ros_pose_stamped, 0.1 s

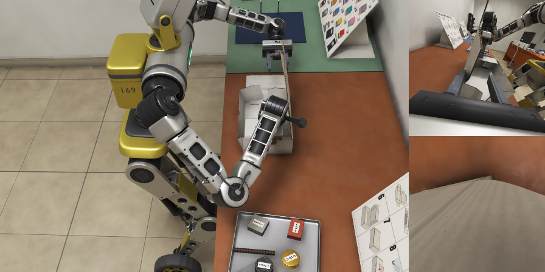R 365 -25 89, 0 38 -92, 1 -92 -38, 61. L 388 250 139, 1 -99 -15, -100 -1 -1, 50. Base. Camera 298 -1066 1221, -11 67 -74, 99 8 -7
right_pose: {position: {x: 0.3653, y: -0.0245, z: 0.0885}, orientation: {x: -0.981, y: -0.004, z: 0.000, w: 0.196}}
right_gripper: {position: 0.0612}
left_pose: {position: {x: 0.3885, y: 0.2497, z: 0.1393}, orientation: {x: 0.536, y: -0.538, z: 0.464, w: 0.456}}
left_gripper: {position: 0.0499}
base: {forward: 0.0000, left: 0.0000, turn_left: 0.000}

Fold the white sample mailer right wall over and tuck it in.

right_pose: {position: {x: 0.3653, y: -0.0248, z: 0.0862}, orientation: {x: -0.981, y: -0.004, z: 0.000, w: 0.192}}
right_gripper: {position: 0.0611}
left_pose: {position: {x: 0.3710, y: 0.2354, z: 0.1250}, orientation: {x: 0.534, y: -0.536, z: 0.462, w: 0.463}}
left_gripper: {position: 0.0459}
